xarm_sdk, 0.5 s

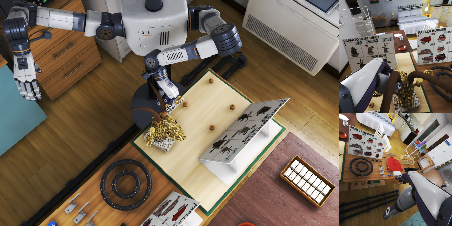R 416 -466 520, 0 0 -100, 100 0 0, 96, tips 15 -12 123, 21 106 124, 4 106 125, -13 107 122, -28 104 102. L 447 1 275, 41 -29 -87, -59 -81 -1, 4, tips 15 -33 124, 16 -58 125, 6 -45 63, -10 -42 56, -22 -42 51. Base. Camera 1119 -25 1636, -43 3 -90, 10 99 -1
right.set_servo_cartesian([415.7, -465.7, 520.1, 180.0, 0.0, 90.0])
right.set_gripper_position(850)
right.move_thumb(14.9, -12.0, 123.1)
right.move_index(21.1, 105.6, 124.2)
right.move_middle(4.0, 106.2, 125.3)
right.move_ring(-12.5, 106.7, 121.6)
right.move_little(-28.1, 104.4, 102.2)
left.set_servo_cartesian([447.1, 1.3, 274.8, -179.4, -29.8, -36.2])
left.set_gripper_position(36)
left.move_thumb(15.3, -32.5, 123.9)
left.move_index(15.7, -58.2, 125.2)
left.move_middle(6.1, -45.1, 62.9)
left.move_ring(-10.3, -41.9, 56.2)
left.move_little(-21.6, -41.6, 51.0)
base.move(0.0, 0.0, 0.0)

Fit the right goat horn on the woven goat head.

right.set_servo_cartesian([415.7, -466.4, 519.9, 180.0, 0.0, 90.0])
left.set_servo_cartesian([447.0, 0.2, 269.0, -178.5, -29.4, -36.5])
left.set_gripper_position(0)
left.move_thumb(18.2, -56.3, 114.5)
left.move_index(20.9, -34.5, 114.6)
left.move_middle(6.1, -45.1, 62.7)
left.move_ring(-10.1, -41.8, 56.2)
left.move_little(-21.2, -41.6, 51.1)
base.move(-0.1, 0.1, 0.0)
